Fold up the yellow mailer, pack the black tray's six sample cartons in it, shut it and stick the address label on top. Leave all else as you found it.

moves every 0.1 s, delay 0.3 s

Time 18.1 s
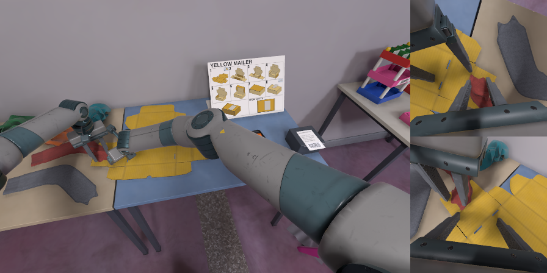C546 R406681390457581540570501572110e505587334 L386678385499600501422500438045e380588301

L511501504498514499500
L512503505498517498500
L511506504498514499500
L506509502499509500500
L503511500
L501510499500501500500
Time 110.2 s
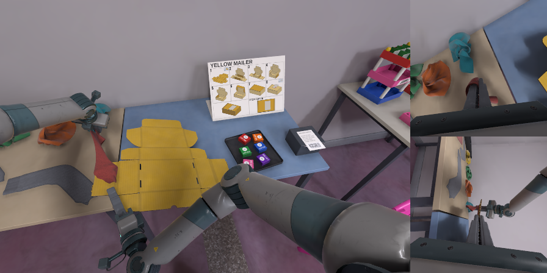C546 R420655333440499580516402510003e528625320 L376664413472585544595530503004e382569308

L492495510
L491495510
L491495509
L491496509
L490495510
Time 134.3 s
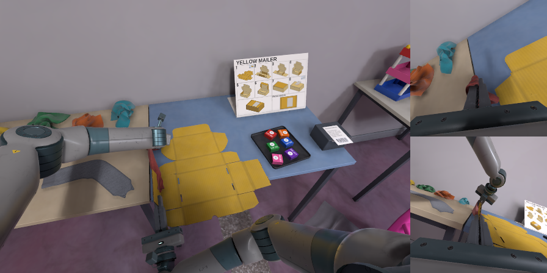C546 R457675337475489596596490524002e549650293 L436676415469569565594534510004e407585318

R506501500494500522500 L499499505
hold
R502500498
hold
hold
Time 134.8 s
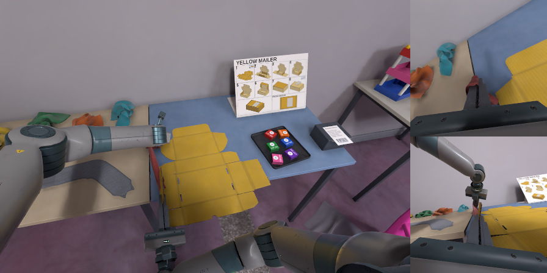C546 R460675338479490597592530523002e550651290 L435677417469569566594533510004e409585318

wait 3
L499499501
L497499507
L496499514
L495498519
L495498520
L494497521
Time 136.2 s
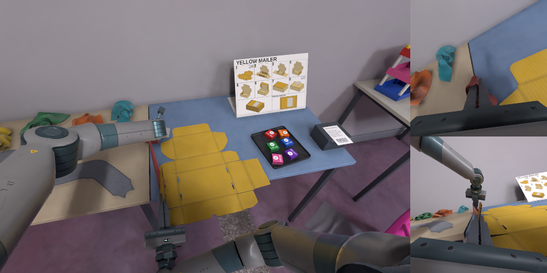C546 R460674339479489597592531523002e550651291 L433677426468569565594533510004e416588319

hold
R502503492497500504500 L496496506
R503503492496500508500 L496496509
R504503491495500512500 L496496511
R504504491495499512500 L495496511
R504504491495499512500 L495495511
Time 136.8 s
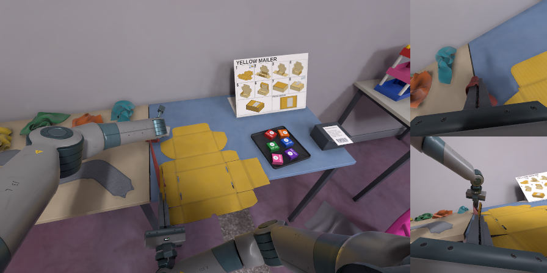C546 R460674340480488597591534523002e550651291 L433677428468569565594533510004e418588320

R504504491495499511500 L494495512
R504504490495500508500 L494495512
R503504489496500506500 L493495512
hold
R502504488497499501500 L494494508
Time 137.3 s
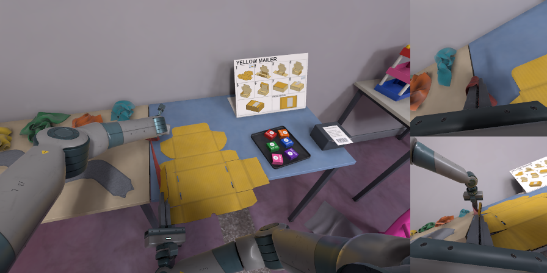C546 R461674340481489598583552522002e551652289 L433677430468569565594533511004e421589320

L494494507
hold
hold
R502504487500499499500 L494495506
R502503487503499500500
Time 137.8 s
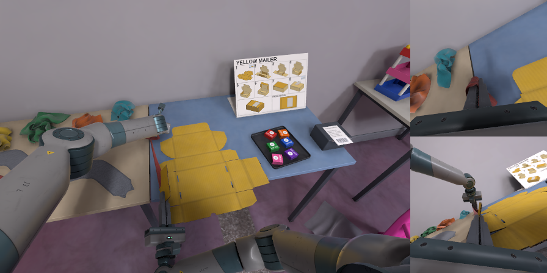C546 R461674341482489598580556521002e551652289 L433678432468568566594533511004e422589320

R502502486506500501500
R502501486507500501500 L494495506
R502501485508499501500e493501495
R502500484507499501500
R502500483505499501500 L494496506
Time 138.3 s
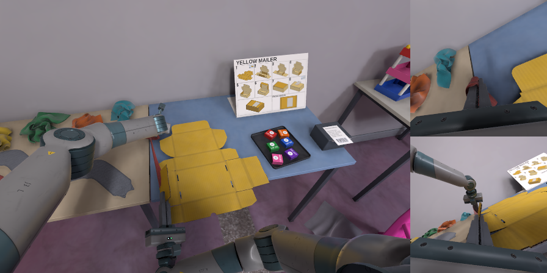C546 R461674341482483597579556524002e550652288 L433678432468568566594533511004e423590320

R502501481503499501500e500506487
R503502480e503507483 L494496506
R503503480e505508482
R504503480 L494495507
R504503479 L494496507
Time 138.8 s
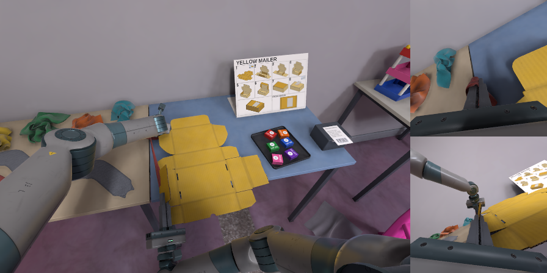C546 R461673339483473595578555530002e547652287 L433678432468568565594533511004e423590320

R504502480
R503502480
R503503481 L493495508
L492495508
L492495508
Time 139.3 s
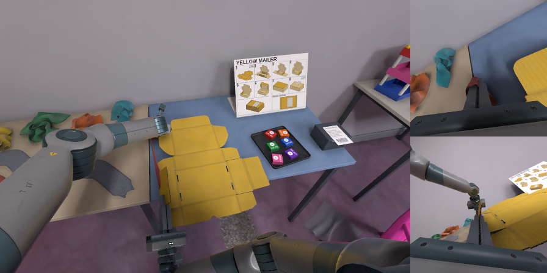C546 R462673337483472595578555530002e549654284 L433679432468568566594533512004e423590320

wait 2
R503503480
R503503478
R504503476
R504504475
R504504475
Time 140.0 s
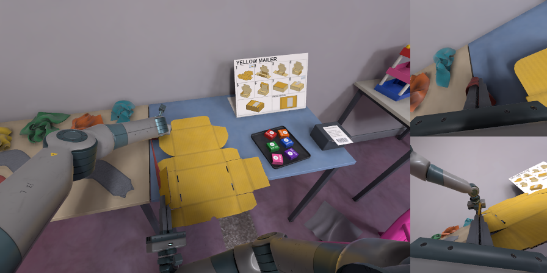C546 R462673337483472595578555530002e549654284 L433679432468568566594533512004e424591320

R504504474
R504504473
R504504473
R504504472
R505504474
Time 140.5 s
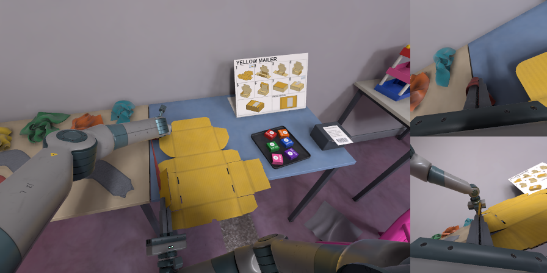C546 R463673334483472595578555530002e549654282 L433679431468568566594533512004e423591320

hold
hold
hold
hold
L494492499
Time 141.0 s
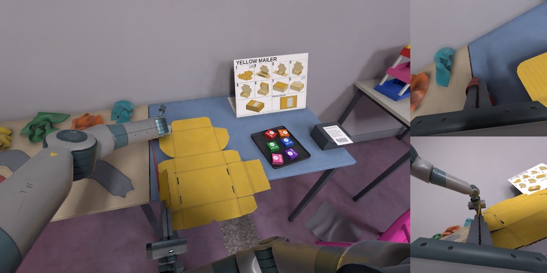C546 R463673332483472595578555530002e550655281 L433679431468568566594533512004e423591320

R502504480500499499500 L496490487
R500504484498500494500 L498489478
R498504490495500489500 L500490474
R496504497493501486500 L502492472e476488497
R496504502492501485500 L504493470e479489497
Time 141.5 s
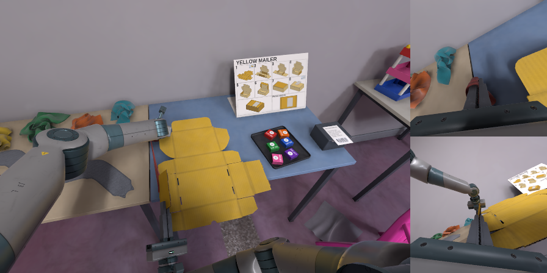C546 R463673330483472595578554530002e550655281 L434678427468568566594533512004e419589319

R496503506493501484500 L506493469
R495502508494500483500 L507495467
R494501505499501475500e501496513 L507495466
R492501501504500467500e498496513 L507495467
R490501498508500459500e496495513 L505496477
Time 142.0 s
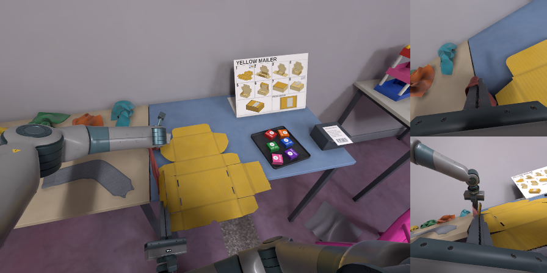C546 R461675333480487597590537524002e553655282 L436675412469568566594533510004e406584317

R489501497510500456500e496495512
R489501497511500454500e495495512
R489503497511500454500e495495512 L501499498
R490504498511500455500e496494512
R492505498510500458528e496495511
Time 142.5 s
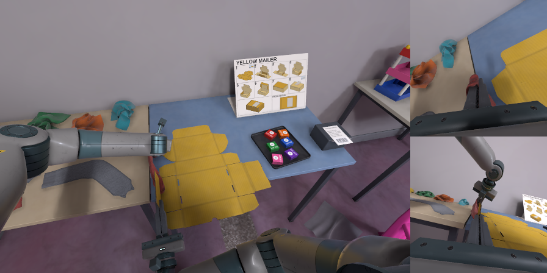C546 R457676332474490596594477523002e551653287 L438674404469569566594534509004e401583316

R495503498507499471500
R498502498
R501500499501500496500
hold
R501499499
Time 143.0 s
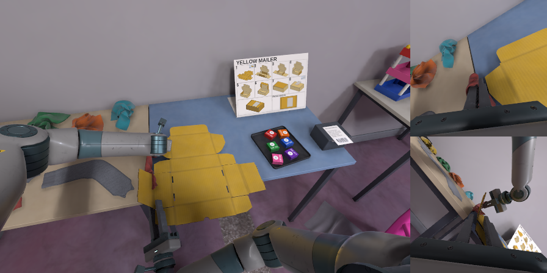C546 R454677332469493595569429517030e550651291 L438674404469569566594534509004e401583316

hold
hold
hold
hold
R500499499 L500499499
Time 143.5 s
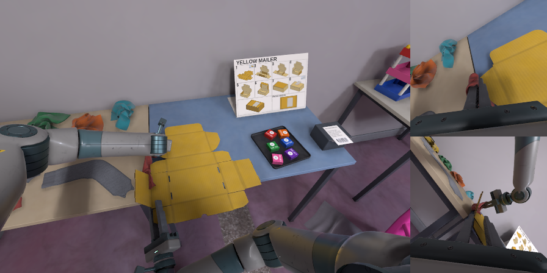C546 R454678332469493595568429517030e550651291 L438674404469569566594534509004e401583316

hold
hold
R500499500
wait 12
R500502499502500489500 L498499495
R498504499505500479500 L496499490
R498505500507500472500e497495508 L494499486
R497505500507500470500e495495509 L494499485
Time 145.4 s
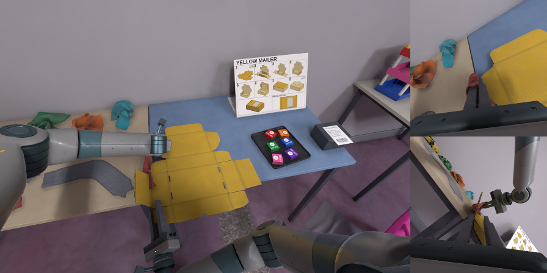C546 R454678332469493595568429517030e549651291 L438674404469569566594534509004e401583316

R497505500507500469500e495495509 L494500486
R496506499507500469500e494496508 L495500487
R497507499507500469500e493496507 L497500491
R496506500507500471500e492496507 L498499495
R494504507505500480500
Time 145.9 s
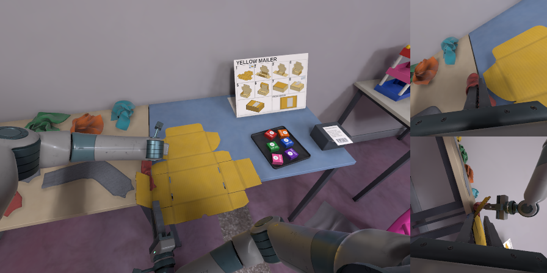C546 R452680332467497594531405508030e548649294 L436674398469569566594533509004e396583314

R492502512
R494500511
hold
R499499501
hold
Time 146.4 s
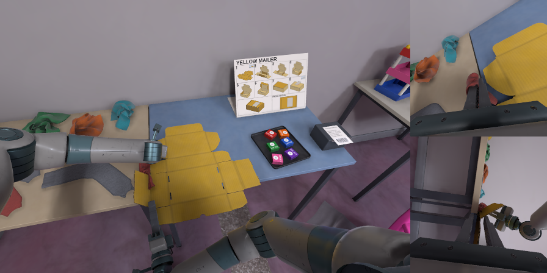C546 R450683334467500594500400500030e545648296 L435674397469569566594533509004e395583313

hold
hold
hold
hold
hold
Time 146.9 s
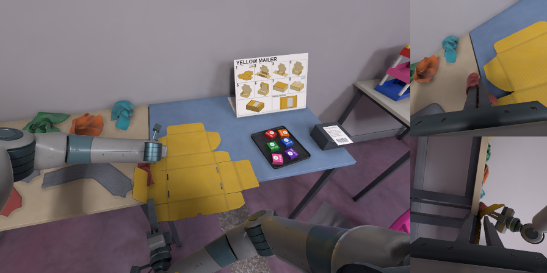C546 R449683335466500594500400500030e544647297 L435674397469569566594533509004e395583313

R501499499500500500470
hold
hold
hold
hold
R506500497 L503499497
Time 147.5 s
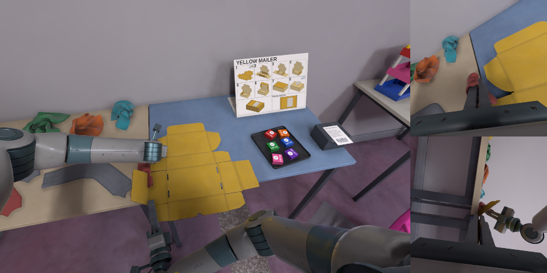C546 R449682335467500594500400500003e544647297 L435674397469569566594534509004e395583313

R513500492 L507499493
R520500488499499499500 L511498490
R523500485 L513498489
R523500485499498500500 L514498489
R523500485e520500502 L513499488
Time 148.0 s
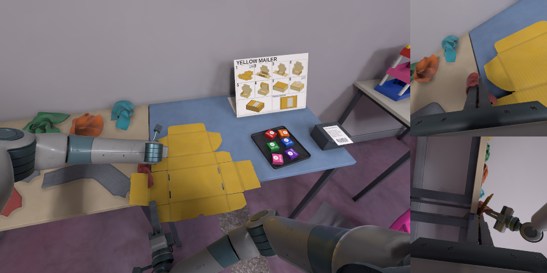C546 R452682333466500594500400500003e548648297 L437674395469569566594533509004e396583313

R519500489 L510499491
R511500493 L506499494
hold
hold
R501500499
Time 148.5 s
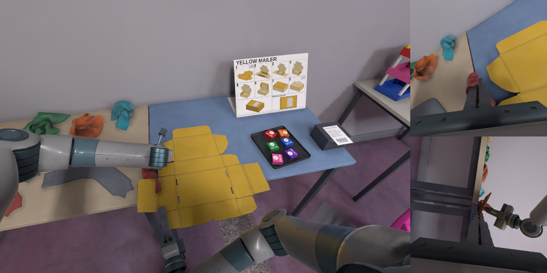C546 R460682329464501593500400501003e555648297 L441674391469569566594534509004e397584314

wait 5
R501501499
hold
hold
hold
R501500499500500499525
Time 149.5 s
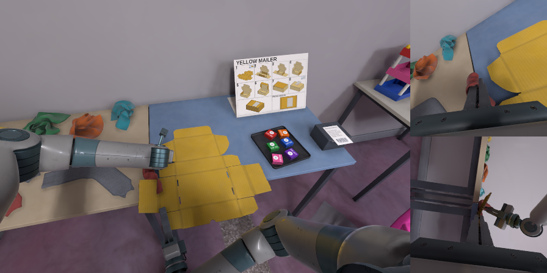C546 R461682328464500593500400500003e556648297 L441674391469569566594534509004e397584314

hold
hold
hold
R501500500499500500500
hold
hold
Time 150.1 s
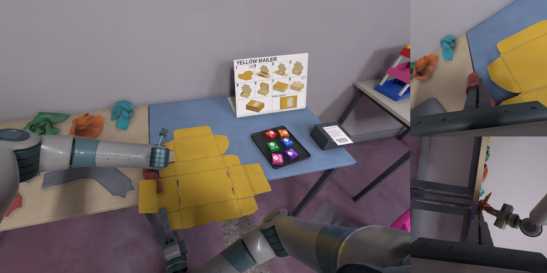C546 R461683328464500593500400500005e556648297 L441674391469569566594534509004e397584314

R500499499
R497499503500501500500
R493499511500502500500
R489499519500504500500
R487499523500505500500
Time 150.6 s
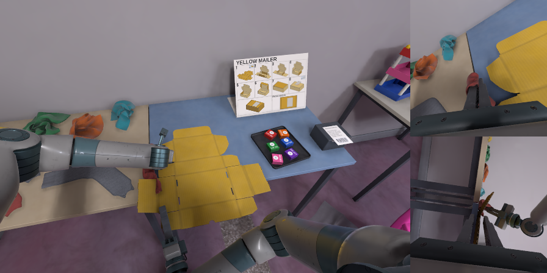C546 R461683328464501593500400501028e556648297 L441674391469569566594534509004e397584314

R489499518
R494499510500502500500
hold
hold
hold
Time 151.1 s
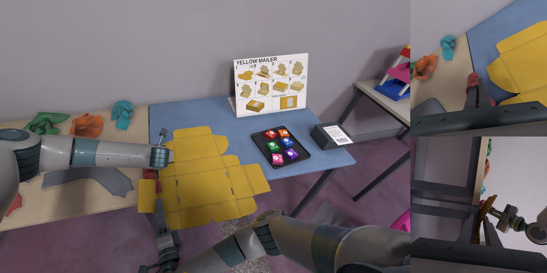C546 R456683337469501595500400500028e550648297 L442674391469569565594533509004e398584314

R501499500500500500472
hold
hold
R501502499
hold
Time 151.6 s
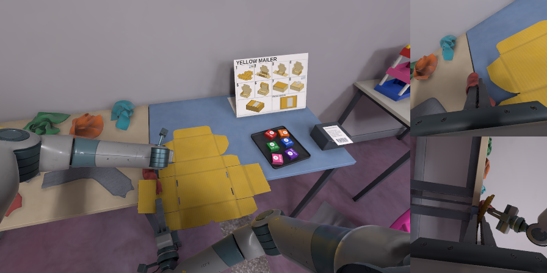C546 R456682337469500595500400500003e550648297 L441674391469569566594534509004e397584314

hold
R501498499502500500500 L499486509505500501500
R501493500506500501500 L497472520511500502500
R500486502511500502500e492497503 L496462528514500503500
R500481504516500503500e487497503 L496460529515500503500
R499481510520500504500e483496503 L497460529516500504500
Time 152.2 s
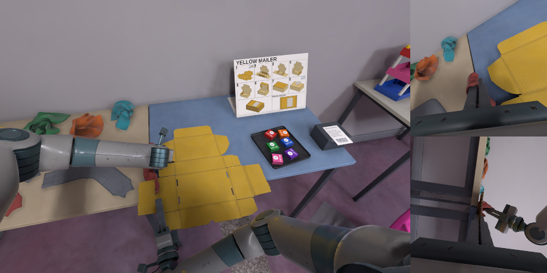C546 R456681337469497595501400497003e549648297 L441670394468565569593534511004e397583314

R499484515521500504500 L497460528516500504500
R498488515518500503500 L497459527516500504500
R499492512513500502500 L497461525515500503500
R499495506 L498472517510500502500
R500498502503500500500
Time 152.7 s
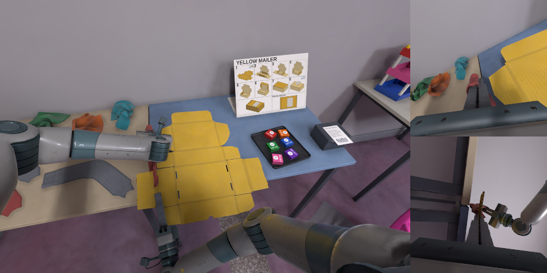C546 R455675342470469590507405470003e542647298 L439653407465546582592535519004e399579316

hold
R501499499 L500498499501500500500
L500499499
Le503498502
hold
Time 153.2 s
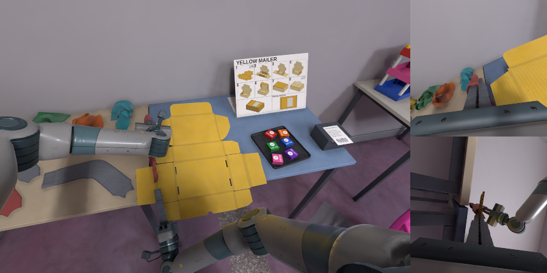C546 R455674344471463588508407464003e540646297 L438646412465538586591535522004e399578316

hold
hold
hold
R500500499
R500502500
